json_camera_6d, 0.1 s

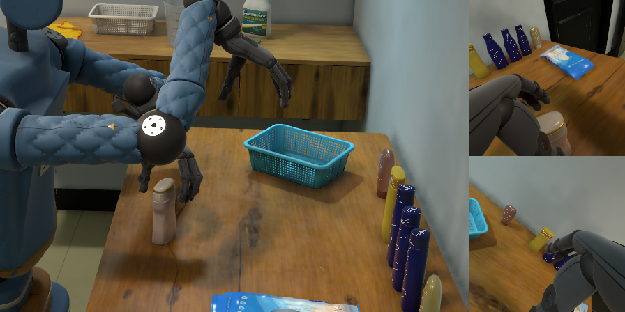R 38 -120 1554, -4 91 41, 100 3 1, 96, tips 17 -13 122, 29 106 124, 6 107 125, -18 107 121. L -143 70 1592, -19 98 4, -92 -19 34, 75, tips 17 -1 123, 28 -92 124, 6 -92 125, -17 -93 121. Camera 843, 3 -91 -41
{"right": {"position": [0.038, -0.120, 1.554], "rotation": [0.000, -0.412, 0.911, 0.999, 0.032, 0.014], "gripper": 0.096, "thumb": [0.017, -0.013, 0.122], "index": [0.029, 0.106, 0.124], "middle": [0.006, 0.107, 0.125], "ring": [-0.018, 0.107, 0.121]}, "left": {"position": [-0.143, 0.070, 1.592], "rotation": [-0.339, -0.030, -0.940, -0.922, -0.187, 0.339], "gripper": 0.075, "thumb": [0.017, -0.001, 0.123], "index": [0.028, -0.092, 0.124], "middle": [0.006, -0.092, 0.125], "ring": [-0.017, -0.093, 0.121]}}

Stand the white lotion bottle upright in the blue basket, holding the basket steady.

{"right": {"position": [0.038, -0.120, 1.553], "rotation": [0.000, -0.412, 0.911, 0.999, 0.031, 0.014], "gripper": 0.096, "thumb": [0.017, -0.013, 0.122], "index": [0.029, 0.106, 0.124], "middle": [0.006, 0.107, 0.125], "ring": [-0.018, 0.107, 0.121]}, "left": {"position": [-0.144, 0.091, 1.601], "rotation": [-0.339, -0.030, -0.940, -0.922, -0.186, 0.338], "gripper": 0.075, "thumb": [0.017, -0.001, 0.124], "index": [0.027, -0.092, 0.124], "middle": [0.006, -0.093, 0.125], "ring": [-0.017, -0.092, 0.121]}}
